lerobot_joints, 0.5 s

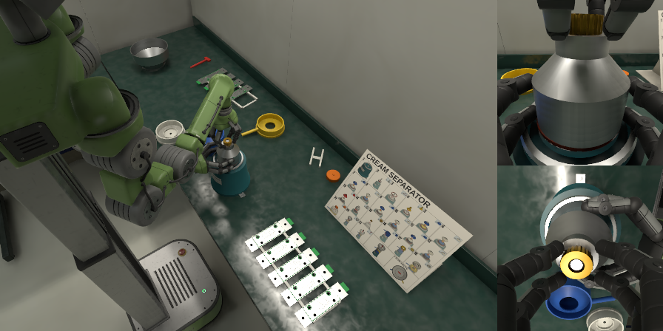R joints -33 -10 74 44 128 138 -21, 449 41 1034, 0 0 -100, -100 -2 0, 30, tips 18 -23 147, 18 23 146, -18 23 146, -18 -23 146. L joints -48 -31 11 90 63 49 11, 439 42 957, 99 -13 -10, -13 -99 0, 85, tips 18 51 146, 18 -51 146, -18 -51 146, -18 52 146. Torso joints 847. Base. Camera 58 -735 1919, 34 54 -77, 83 -55 -2
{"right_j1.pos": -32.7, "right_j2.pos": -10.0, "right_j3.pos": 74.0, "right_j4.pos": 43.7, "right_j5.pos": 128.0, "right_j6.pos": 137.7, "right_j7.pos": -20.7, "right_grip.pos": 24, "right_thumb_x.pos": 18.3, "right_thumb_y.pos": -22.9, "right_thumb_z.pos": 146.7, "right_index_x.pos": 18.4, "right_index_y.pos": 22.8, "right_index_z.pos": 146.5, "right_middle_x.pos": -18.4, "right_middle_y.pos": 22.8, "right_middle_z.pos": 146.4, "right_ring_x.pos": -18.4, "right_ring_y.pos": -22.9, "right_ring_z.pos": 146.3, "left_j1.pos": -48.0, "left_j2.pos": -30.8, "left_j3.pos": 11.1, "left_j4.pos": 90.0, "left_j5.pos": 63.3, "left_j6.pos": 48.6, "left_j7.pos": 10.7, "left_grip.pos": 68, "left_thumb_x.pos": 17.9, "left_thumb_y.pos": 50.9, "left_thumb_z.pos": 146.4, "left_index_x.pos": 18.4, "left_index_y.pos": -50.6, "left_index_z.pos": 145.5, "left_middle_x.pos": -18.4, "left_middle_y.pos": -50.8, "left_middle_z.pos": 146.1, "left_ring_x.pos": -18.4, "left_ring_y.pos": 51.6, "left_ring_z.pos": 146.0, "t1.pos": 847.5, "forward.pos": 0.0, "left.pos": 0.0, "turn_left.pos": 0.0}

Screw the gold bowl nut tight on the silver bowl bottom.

{"right_j1.pos": -32.6, "right_j2.pos": -9.8, "right_j3.pos": 73.9, "right_j4.pos": 43.6, "right_j5.pos": 128.1, "right_j6.pos": 137.6, "right_j7.pos": -20.7, "right_grip.pos": 24, "right_thumb_x.pos": 18.2, "right_thumb_y.pos": -23.2, "right_thumb_z.pos": 146.1, "right_index_x.pos": 18.4, "right_index_y.pos": 23.1, "right_index_z.pos": 146.5, "right_middle_x.pos": -18.4, "right_middle_y.pos": 23.1, "right_middle_z.pos": 146.4, "right_ring_x.pos": -18.4, "right_ring_y.pos": -23.2, "right_ring_z.pos": 146.4, "left_j1.pos": -47.4, "left_j2.pos": -30.6, "left_j3.pos": 11.4, "left_j4.pos": 90.1, "left_j5.pos": 64.0, "left_j6.pos": 47.7, "left_j7.pos": 10.1, "left_grip.pos": 13, "left_thumb_x.pos": 18.5, "left_thumb_y.pos": 20.8, "left_thumb_z.pos": 142.7, "left_index_x.pos": 18.4, "left_index_y.pos": -10.3, "left_index_z.pos": 139.6, "left_middle_x.pos": -18.4, "left_middle_y.pos": -10.3, "left_middle_z.pos": 139.1, "left_ring_x.pos": -18.4, "left_ring_y.pos": 10.8, "left_ring_z.pos": 139.8, "t1.pos": 847.6, "forward.pos": 0.1, "left.pos": 0.0, "turn_left.pos": 0.0}
